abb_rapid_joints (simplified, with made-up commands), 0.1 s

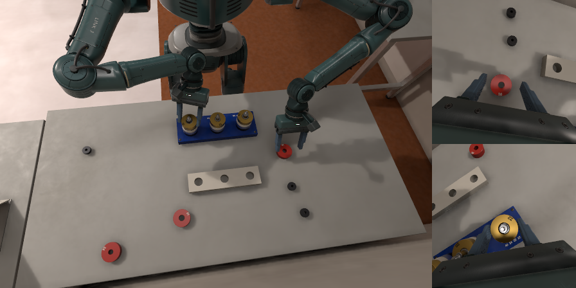R joints 79 26 -110 133 -137 98 132, 339 -99 95, 47 -16 -87, -34 -94 -1, 56. L joints 80 58 -110 118 -142 58 80, 463 238 64, 50 -1 -87, 0 -100 1, 72. Torso joints 467. Base. Camera 729 -79 787, -39 8 -92, 13 99 3
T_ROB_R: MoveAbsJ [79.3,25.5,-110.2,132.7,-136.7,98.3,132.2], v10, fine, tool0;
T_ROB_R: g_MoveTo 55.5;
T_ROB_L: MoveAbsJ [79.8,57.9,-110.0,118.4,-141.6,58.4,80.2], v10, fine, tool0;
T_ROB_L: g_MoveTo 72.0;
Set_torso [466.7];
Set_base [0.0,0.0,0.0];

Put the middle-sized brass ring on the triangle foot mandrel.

T_ROB_R: MoveAbsJ [78.9,25.4,-110.6,132.4,-137.5,98.1,132.2], v30, fine, tool0;
T_ROB_R: g_MoveTo 43.7;
Set_base [-0.1,0.0,0.0];
